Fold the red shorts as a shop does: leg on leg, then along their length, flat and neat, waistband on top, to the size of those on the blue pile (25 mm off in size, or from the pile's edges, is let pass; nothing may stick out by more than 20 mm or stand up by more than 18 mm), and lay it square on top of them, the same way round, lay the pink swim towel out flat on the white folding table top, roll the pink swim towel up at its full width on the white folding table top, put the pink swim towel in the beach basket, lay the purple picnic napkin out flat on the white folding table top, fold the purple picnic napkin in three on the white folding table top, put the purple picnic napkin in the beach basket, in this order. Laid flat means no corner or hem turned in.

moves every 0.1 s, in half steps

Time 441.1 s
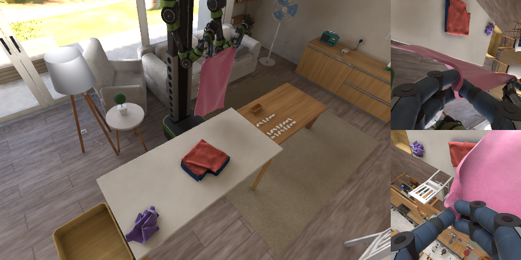C548 R534681590501571429553560560000t500491645i512506646m488503645e496726646 L586681631464570439457429444000t500508646i512494648m488497648e574727704

R489548511507496499500 L490546513506498495500
R492552506509494495500 L493550508508496494500
R492554503511494494500 L495552507508496494500
R492554503511494494500 L495552507508496494500
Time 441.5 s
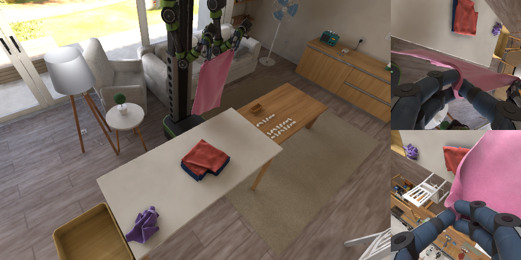C548 R533688592503574433551557564000t500491645i512506646m488503645e489728647 L585689633467574441456433441000t500508646i512494648m488497648e568728708

R494556505509496495500 L497554505506496495500
R495554507508496494500 L497554505506496495500
R495554507508496494500 L497554505506496495500
R495554507509494493500 L495554507508496494500
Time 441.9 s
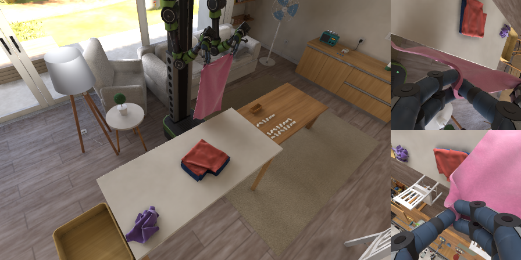C548 R532697592507577436551552568000t500491645i512506646m488503645e481729648 L584697633470577443455436437000t500508646i512494648m488497648e562730712

R497556502511496491500 L498554504507494492500
R499556498511496489500 L498556501507494492500
R501560494513498487500 L503560498504494492500
R501568494511498489500 L503568498505494493500
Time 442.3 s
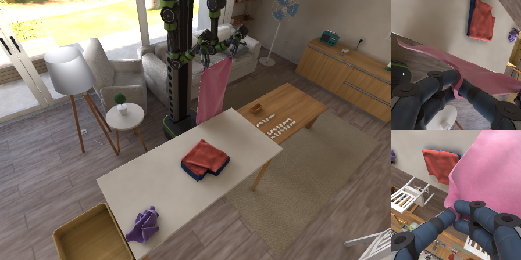C548 R532704592513580442552545572000t500491645i512506646m488503645e475730649 L584705633475580445455440434000t500508646i512494648m488497648e557730715

R502566496511498489500 L504568499505494493500
R500566497511496489500 L503566498505494493500
R502566499513496487500 L503568498505494493500
R502566496512498486500 L503566498505494493500
